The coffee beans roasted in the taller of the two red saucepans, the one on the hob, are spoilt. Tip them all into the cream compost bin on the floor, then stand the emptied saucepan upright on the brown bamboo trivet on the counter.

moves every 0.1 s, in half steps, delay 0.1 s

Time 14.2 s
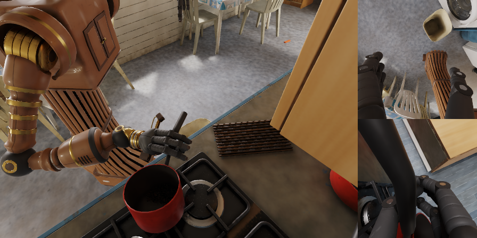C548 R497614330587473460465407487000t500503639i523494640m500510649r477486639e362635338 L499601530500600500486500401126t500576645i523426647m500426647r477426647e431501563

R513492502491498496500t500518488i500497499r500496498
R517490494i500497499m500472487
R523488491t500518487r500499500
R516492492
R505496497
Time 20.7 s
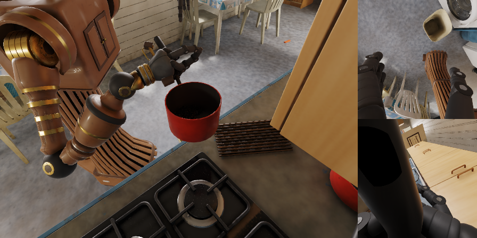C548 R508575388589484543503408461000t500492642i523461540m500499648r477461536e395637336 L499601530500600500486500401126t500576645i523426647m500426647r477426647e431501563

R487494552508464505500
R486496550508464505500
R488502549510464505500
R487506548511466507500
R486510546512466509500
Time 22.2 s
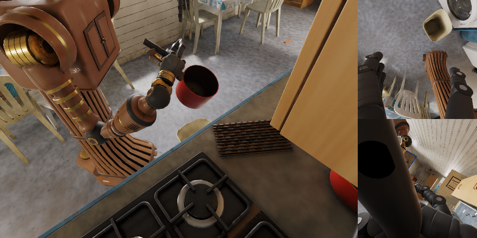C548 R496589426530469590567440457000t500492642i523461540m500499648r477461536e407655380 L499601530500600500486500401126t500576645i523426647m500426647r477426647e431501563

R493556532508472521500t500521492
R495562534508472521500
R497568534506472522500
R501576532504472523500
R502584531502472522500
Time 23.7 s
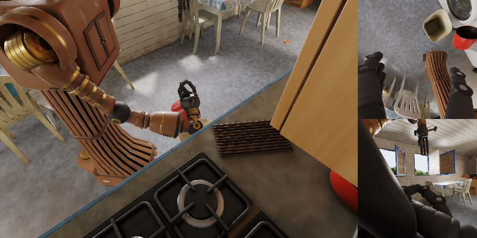C548 R501657451487460591599500514000t500492642i523461539m500499648r477461536e431647400 L499601530500600500486500401126t500576645i523426647m500426647r477426647e431501563

R512540509495492508500
R509528507496494505500
hold
R501502502497500502500
hold
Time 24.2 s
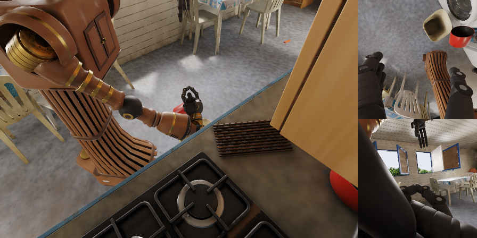C548 R503665452484460590598505519000t500492642i523461539m500499648r477461536e441640398 L499601530500600500486500401126t500576645i523426647m500426647r477426647e431501563

hold
R500498500497500499500
hold
hold
hold
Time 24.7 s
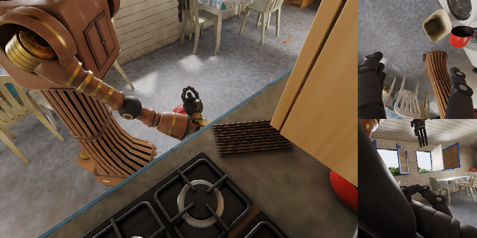C548 R503665452484461591598504519000t500492642i523461539m500499648r477461536e441640398 L499601530500600500486500401126t500576645i523426647m500426647r477426647e431501563

R498504501e503504501 L497504499e500506500
R498514501500500500500e503516501 L498514501e500518500
R500526500e500530500 L500528500e498530501
R503538501e506534499 L500540500e500538500
R503548501e516528495 L498548501e504544502
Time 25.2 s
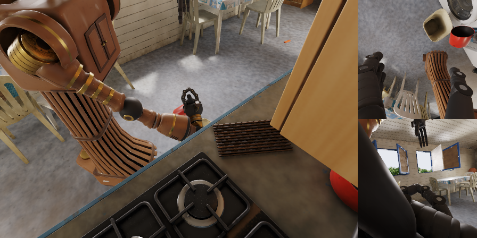C548 R503669452484461591598504519000t500492642i523461539m500499648r477461536e441643398 L499605530500600500486500401126t500576645i523426647m500426647r477426647e432505563

R500546500e512530497 L498546501e504544502
R500540500e504536500 L499540498e502538499
R500534500e496542500 L497534499e499536498
R500534500e497542502 L497534499e498538501
R500534500e497542502 L497534499e498538501
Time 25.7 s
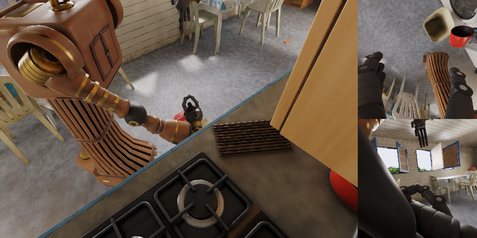C548 R503681452484461591598504519000t500492642i523461539m500499648r477461536e444652398 L499617530500600500485500401126t500576645i523426647m500426647r477426647e432516563

R501536502e500538500 L500538500e500538500
R501536502e498540501 L500536500e500538500
R500536500e498540501 L500536500e500538500
R500536500e500538500 L498536501e500538500
R500536500e500538500 L497536499e500538500
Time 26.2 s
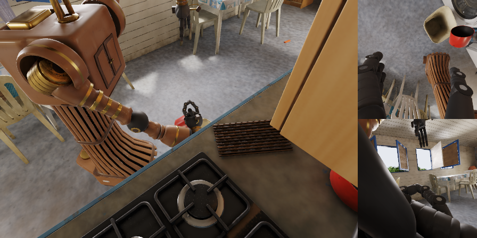C548 R503693452484461591598504519000t500492642i523461539m500499648r477461536e444664398 L499629530500600500486500401126t500576645i523426647m500426647r477426647e432529563

R501534502e494542501 L497534499e497536499
R500536500e497542502 L500534500e499538498
R500534500e496542500 L500534500e499538498
R500532500e492544502 L498534501e497536499
R501526502e484550505 L498526501e495534499
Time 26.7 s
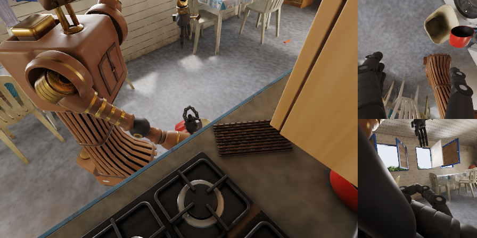C548 R503702452484461591598504519000t500492642i523461539m500499648r477461536e443673398 L499638530500600500486500401126t500576645i523426647m500426647r477426647e432537563

R501514502e483542506 L497514499e493524497
Re492520502
hold
hold
hold
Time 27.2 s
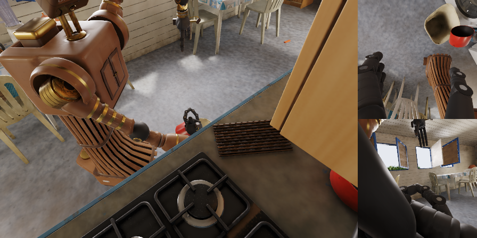C548 R503706452484461591598504519000t500492642i523461539m500499648r477461536e441681398 L499641530500600500486500401126t500576645i523426647m500426647r477426647e431542563

hold
hold
hold
hold
L500500500
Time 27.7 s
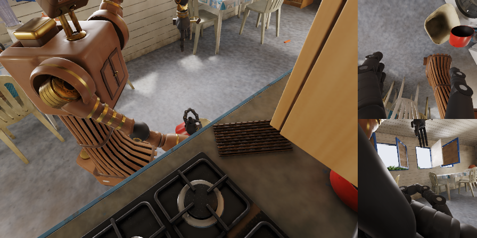C548 R503706452484461591598504519000t500492642i523461539m500499648r477461536e441680398 L499641530500600500486500401126t500576645i523426647m500426647r477426647e431542563

hold
R509492504497500507500
R521484511497502514500
R529478517496502521500
R535474519495502526500
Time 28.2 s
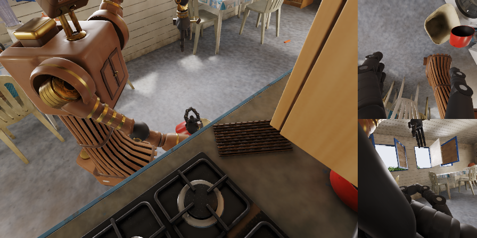C548 R505704453486461591598509518000t500492642i523461539m500499648r477461536e441681399 L499642530500600500486500401126t500576645i523426647m500426647r477426647e431542563

R539474519494502529500
R541478517494504529500
R542480515496504528500
R542482515496502528500
R540482516494502529500
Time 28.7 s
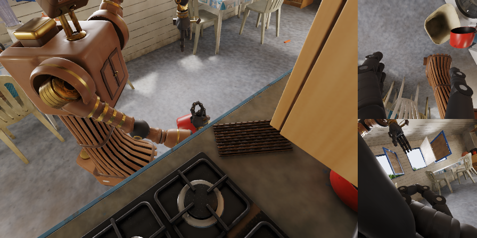C548 R516698459498463593593534516000t500492642i523461539m500499648r477461536e441680402 L499642530500600500486500401126t500576645i523426647m500426647r477426647e431542563

R540482516494504529500
R539486514494504529500
R539488511494504529500
R539490511494504529500
R538492510496504528500
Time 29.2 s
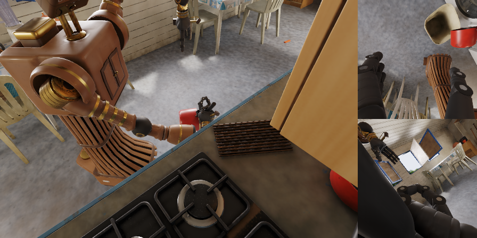C548 R528694463510469595580559511000t500492642i523461539m500499648r477461536e445677404 L499642530500600500486500401126t500576645i523426647m500426647r477426647e431542563

R538494510497506530500
R538496510497506530500
R540496509497506530500
R540498509497506530500
R537502508497508530500
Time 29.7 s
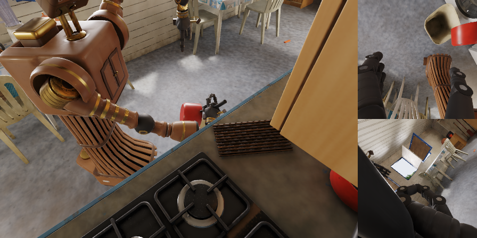C548 R538693466520474595564576507000t500492642i523461538m500499648r477461536e448674405 L499642530500600500486500401126t500576645i523426647m500426647r477426647e431542563

R535504504498508532500
R534504503498506532500
R533504501499506529500
R531508500500508531500
R530510503500508531500
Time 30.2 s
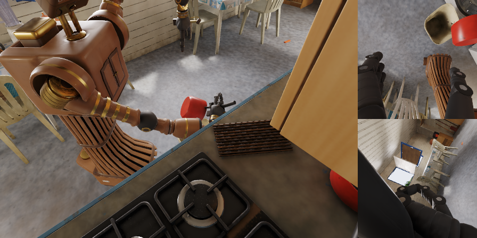C548 R548695467531482593543590503000t500492642i523461538m500499648r477461536e452669405 L499642529500600500485500401126t500576645i523426647m500426647r477426647e432542563

R524512504500506528500
R518510503500504523500
R512506500498502515500
hold
R500500500499502505500
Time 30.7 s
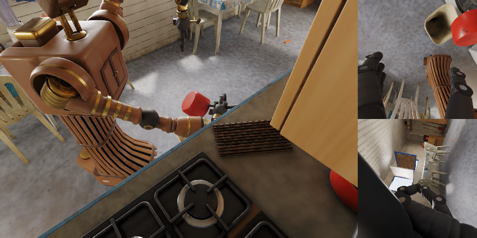C548 R554698467539489592524597501000t500492642i523461538m500499648r477461536e454667405 L499642530500600500486500401126t500576645i523426647m500426647r477426647e431542563

R500498500
hold
R502498499499500505500
hold
hold
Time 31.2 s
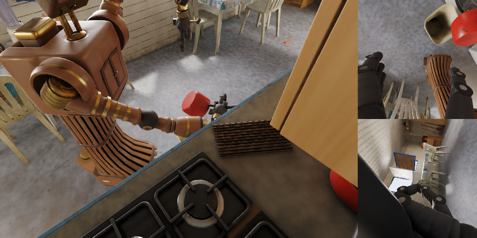C548 R554698467539490591523597501000t500492642i523461538m500499648r477461536e453669406 L499642530500600500486500401126t500576645i523426647m500426647r477426647e431542563

hold
R501498502500500504500
hold
R498496501500498500500
R491492501498496492500
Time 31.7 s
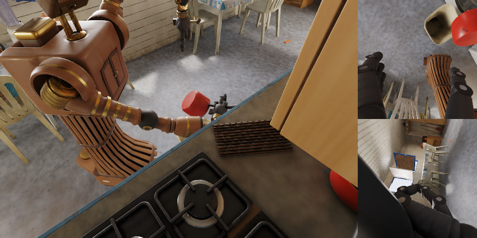C548 R554698467540490591523597501000t500492642i523461538m500499648r477461536e453669406 L499642530500600500486500401126t500576645i523426647m500426647r477426647e431542563

R483488499497494483500
R473486498499494475500
R464484498499492471500
R460484499498490469500
R457490495500490469500 L500498500
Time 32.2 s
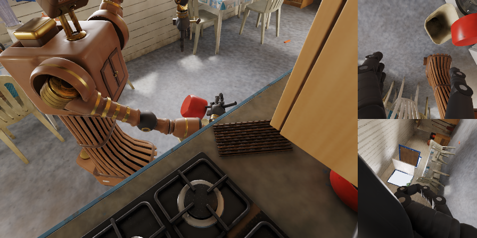C548 R548695467532483593543590502000t500492642i523461538m500499648r477461536e451671406 L499642530500600500486500401126t500576645i523426647m500426647r477426647e431542563

R457496491500492469500 L502500499
R454498490499492468500
R450500490501492467500
R447504490502492468500 L497498499
R444508489500490469500
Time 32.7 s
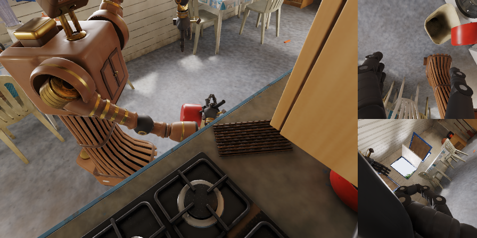C548 R535694465517473595570571507000t500492642i523461538m500499648r477461536e446676404 L499642530500600500485500401126t500576645i523426647m500426647r477426647e431542563

R440512489502490468500
R438520486502492468500
R444522485503492470500
R453518484502492476500
R467512487501494483500
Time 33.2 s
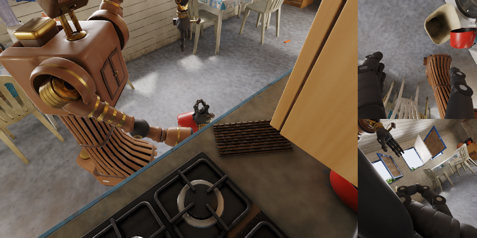C548 R518698460501467594588544515000t500492642i523461538m500499648r477461536e441680402 L499642530500600500486500401126t500576645i523426647m500426647r477426647e431542563

R483508494500498493500
hold
hold
R501496502498498501500
hold
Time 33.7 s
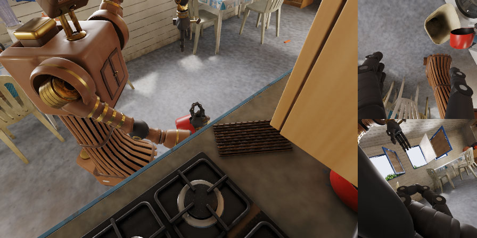C548 R514701458496465594591536518000t500492642i523461538m500499648r477461536e440681402 L499642530500600500486500401126t500576645i523426647m500426647r477426647e431542563

R500498500498500501500
R500498500 L498498501
R500492500e500496500 L498492501
R500484500e498488501 L498484501e500486500
R500476500e498480501 L500478500e500478500
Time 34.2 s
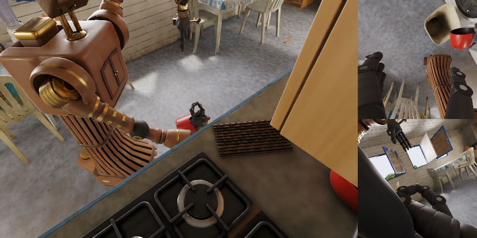C548 R514700458495465594592536518000t500492642i523461538m500499648r477461536e440680401 L499641530500600500486500401126t500576645i523426647m500426647r477426647e431541563

R500470500e498472501 L499470498e500470500
R498462501e498464501 L497462499e500462500
R498454501e497460502 L497454499e500458500
R498446501e492462502 L496448500e497454499
R500444500498500501500e490464503 L498446501e495454499
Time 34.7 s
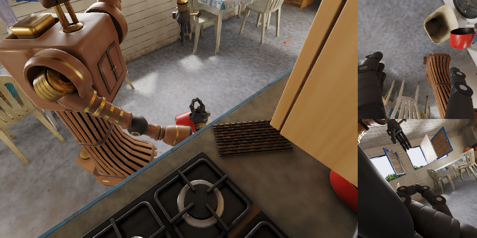C548 R514691458495466594592536518000t500492642i523461538m500499648r477461536e440671401 L499632529500600500485500401126t500576645i523426647m500426647r477426647e431532563

R501450502e495462503 L501450502e496458500
R502456503e499460503 L501456502e498460501
R499458503e498460501 L498460501e500460500
R498456501e498460501 L497460499e500458500
R499456498e498460501 L497458499e500458500
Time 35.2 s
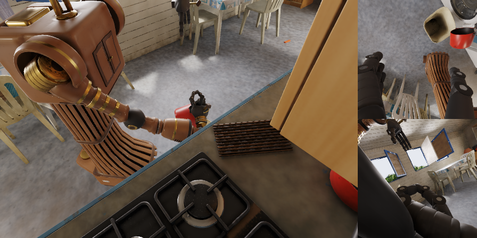C548 R514677459495466594592536518000t500492642i523461538m500499648r477461536e439660402 L499618530500600500486500401126t500576645i523426647m500426647r477426647e430520563

R499454498e498460501 L499456498e499458498
R499458498e499460498 L499458498e501456497
R500458500e498460501 L500458500e501458497
R500458500e498460501 L500458500e500460500
R498456501e498460501 L498456501e500458500
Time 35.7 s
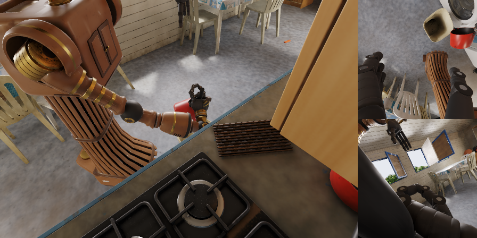C548 R514666458495466594592536518000t500492642i523461538m500499648r477461536e439649402 L499607530500600500486500401126t500576645i523426647m500426647r477426647e431508562

R498454501e498458501 L497456499e500456500
R500452500e498458501 L497454499e500456500
R500454500e498458501 L498454501e500458500
R500456500e498460501 L500456500e500458500
R500456500e498460501 L500458500e499458498
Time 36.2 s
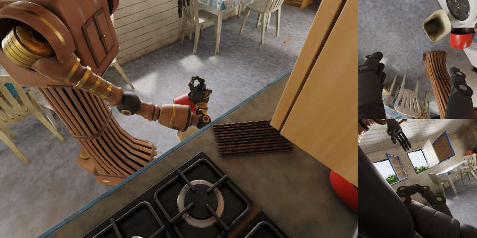C548 R514653458495466594592536518000t500492642i523461538m500499648r477461536e439637402 L499595530500600500486500401126t500576645i523426647m500426647r477426647e430496563

R500456500e498460501 L498458501e500458500
R498456501e498458501 L497458499e500458500
R498456501e498458501 L497456499e500456500
R498456501e500458500 L498456501e500458500
R500454500e498458501 L500456500e500458500
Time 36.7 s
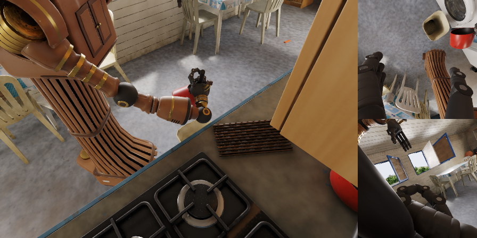C548 R514642458495466594592536518000t500492642i523461538m500499648r477461536e439625402 L499583530500600500485500401126t500576645i523426647m500426647r477426647e431484562

R498454501e498460501 L496456500e499458498
R498456501e498460501 L496456500e499458498
R500458500e500460500 L501458497e501456497
R502462499e503456498 L503462498e505458497
R502468499e510452497 L502470499e507462500
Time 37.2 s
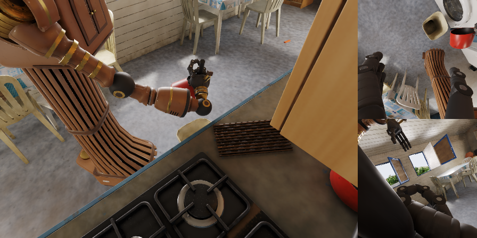C548 R513630459495466594592536518000t500492642i523461538m500499648r477461536e439613402 L499571530500600500486500401126t500576645i523426647m500426647r477426647e430472562

R500476500e507466496 L498478501e504474502
R498484501e502486499 L496486500e500486500
Re497502499
L497496502
hold
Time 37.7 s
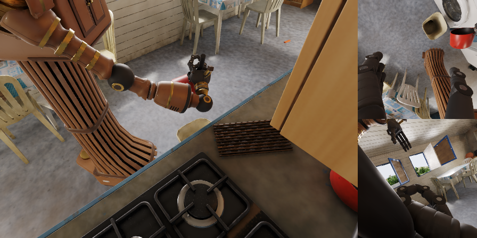C548 R514625458495466594592536518000t500492642i523461538m500499648r477461536e441605401 L499566530500600500486500401126t500576645i523426647m500426647r477426647e432466563

hold
R507478496499506494500
R512456488498514485500
R516438481498520480500
R519430477498522478500
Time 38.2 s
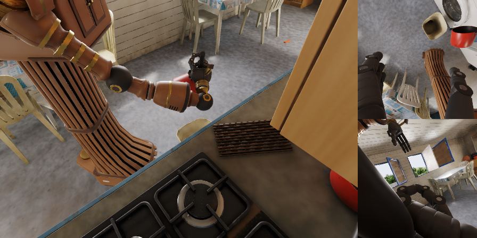C548 R516619457499466594595528511000t500492642i523461538m500499648r477461536e435609402 L499566530500600500486500401126t500576645i523426647m500426647r477426647e431466563

R520430474498524473500
R520434474496524474500
R520438474496524474500
R518442475495524473500
R516446476493524474500
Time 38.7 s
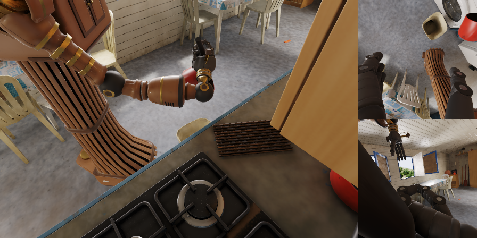C548 R522603450510467594599505491000t500492642i523461538m500499648r477461536e430612401 L499566530500600500486500401126t500576645i523426647m500426647r477426647e431466563

R515448475493524474500
R514454473493524474500
R516458472491524473500
R513462471489524474500 L497498499
R515464470489522474500
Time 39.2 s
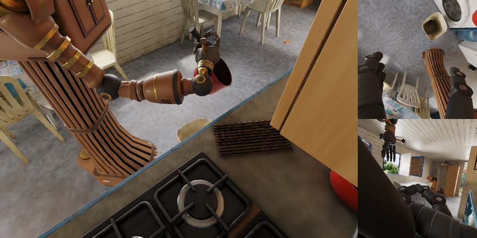C548 R527590443523468592592478469000t500492642i523461538m500499648r477461536e428613398 L499566530500600500485500401126t500576645i523426647m500426647r477426647e431466563

R516468472489522474500 L498498501
R517470471487524475500
R517478471486524476500
R515482467486524476500
R513486467484524477500
